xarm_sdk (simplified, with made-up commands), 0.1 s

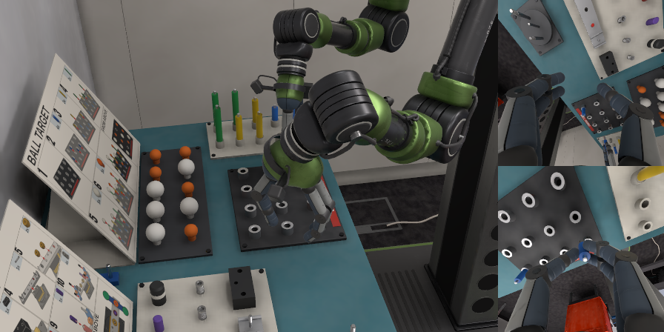R 423 106 104, -1 -1 -100, -35 -94 1, 5, tips 0 -10 145, 12 11 146, -12 13 146. L 489 502 207, 0 0 -100, 84 -54 0, 48, tips 0 33 146, 12 -32 147, -12 -32 147. Base. Camera 616 1215 843, -7 -81 -59, -99 12 -4
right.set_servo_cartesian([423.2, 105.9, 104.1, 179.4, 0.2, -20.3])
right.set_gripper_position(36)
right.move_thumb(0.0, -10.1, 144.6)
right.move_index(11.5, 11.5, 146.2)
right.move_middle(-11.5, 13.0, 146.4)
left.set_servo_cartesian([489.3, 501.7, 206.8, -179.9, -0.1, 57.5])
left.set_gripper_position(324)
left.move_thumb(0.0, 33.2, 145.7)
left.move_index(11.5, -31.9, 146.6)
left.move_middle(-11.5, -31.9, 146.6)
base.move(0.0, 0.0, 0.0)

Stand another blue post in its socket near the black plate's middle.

right.set_servo_cartesian([442.2, 165.6, 102.9, 179.9, 0.1, -20.4])
right.set_gripper_position(0)
right.move_thumb(0.0, -2.3, 141.7)
right.move_index(11.5, 5.1, 144.2)
right.move_middle(-11.5, 6.0, 143.4)
left.set_servo_cartesian([489.3, 501.6, 206.8, -179.9, -0.1, 57.5])
left.set_gripper_position(326)
left.move_thumb(0.0, 33.4, 145.7)
left.move_index(11.5, -32.3, 146.7)
left.move_middle(-11.5, -32.3, 146.7)
base.move(0.1, 0.0, 0.0)
